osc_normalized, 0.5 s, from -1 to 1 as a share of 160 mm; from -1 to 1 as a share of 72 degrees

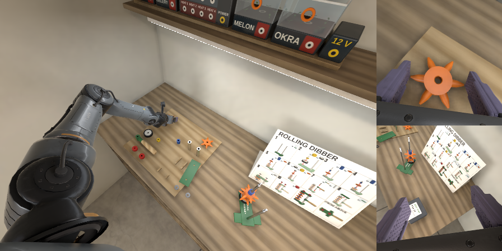R 542 -398 553, 30 66 -69, 94 -10 32, 94. L 458 712 30, 53 47 -71, 67 -74 0, 86. Base. Camera 200 63 837, 32 52 -79, 85 -53 0

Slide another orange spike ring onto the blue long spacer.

[0.000, 0.000, 0.000, 0.000, 0.000, 0.000, -1.00, 0.003, -0.032, 0.136, 0.000, 0.000, 0.000, -0.45, 0.000, 0.000, 0.000]
